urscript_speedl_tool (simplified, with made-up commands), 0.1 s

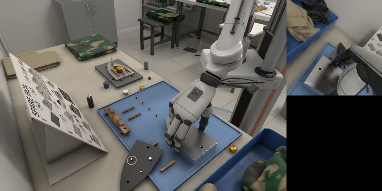R 149 507 419, 0 100 0, -81 0 -59, 106, tips 22 1 176, 34 130 178, 9 127 178, -14 57 94, -30 55 85. Base. Camera 551, -1 61 79, 100 2 0

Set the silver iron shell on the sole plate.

speedl(in_tool([0.000, 0.000, 0.000, 0.00, 0.00, 0.00]), a=5)
rq_move(90)
set_thumb([0.000, 0.119, 0.000])
set_index([0.000, -0.060, 0.000])
set_middle([0.000, -0.066, 0.001])
set_ring([0.000, 0.000, -0.030])
set_little([0.010, 0.000, -0.020])
set_base([0.000, 0.000, 0.00])
